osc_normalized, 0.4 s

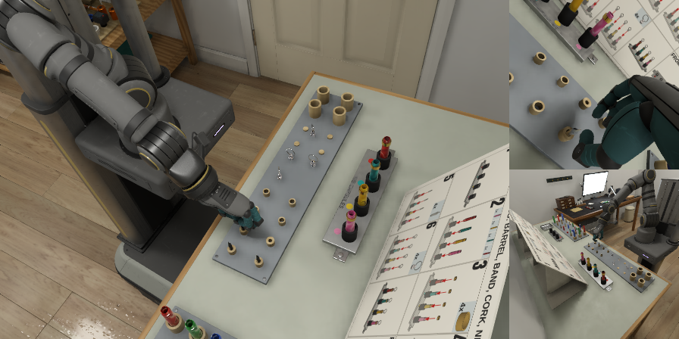R 415 -123 903, 0 0 -100, 100 6 0, 10, tips 15 24 91, 14 56 92, 5 36 62. Base. Camera 731 -416 1636, -39 45 -80, 84 53 -12

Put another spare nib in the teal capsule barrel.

[0.000, 0.005, -0.176, 0.000, 0.000, 0.000, 0.76, 0.000, 0.000, 0.000, 0.000, 0.000, 0.000, 0.000, 0.000, 0.000, 0.000, 0.000, 0.000]
